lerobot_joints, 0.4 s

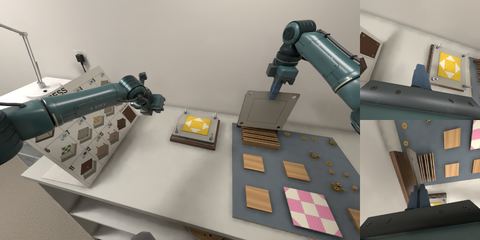R joints 82 49 -55 58 67 -109 117, 558 -459 221, 4 -3 -100, -92 40 -5, 4. L joints 87 10 -95 64 -109 48 38, 666 -36 141, 55 -34 -76, -44 -90 9, 0. Torso joints 350. Base. Head -12 38. Camera 115 -17 511, 77 -16 -61, -20 -98 0
{"right_j1.pos": 82.1, "right_j2.pos": 48.9, "right_j3.pos": -55.0, "right_j4.pos": 58.2, "right_j5.pos": 67.2, "right_j6.pos": -109.0, "right_j7.pos": 116.5, "right_grip.pos": 3, "left_j1.pos": 87.4, "left_j2.pos": 10.1, "left_j3.pos": -94.6, "left_j4.pos": 63.6, "left_j5.pos": -108.5, "left_j6.pos": 47.6, "left_j7.pos": 37.5, "left_grip.pos": 0, "t1.pos": 350.0, "forward.pos": 0.0, "left.pos": 0.0, "turn_left.pos": 0.0, "pan.pos": -11.5, "tilt.pos": 37.8}

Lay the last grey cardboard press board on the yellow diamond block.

{"right_j1.pos": 78.8, "right_j2.pos": 59.7, "right_j3.pos": -56.1, "right_j4.pos": 88.5, "right_j5.pos": 73.4, "right_j6.pos": -108.0, "right_j7.pos": 126.2, "right_grip.pos": 0, "left_j1.pos": 87.6, "left_j2.pos": 10.1, "left_j3.pos": -94.6, "left_j4.pos": 63.6, "left_j5.pos": -108.5, "left_j6.pos": 47.8, "left_j7.pos": 37.5, "left_grip.pos": 0, "t1.pos": 347.9, "forward.pos": 0.0, "left.pos": 0.0, "turn_left.pos": 0.0, "pan.pos": -11.4, "tilt.pos": 37.8}
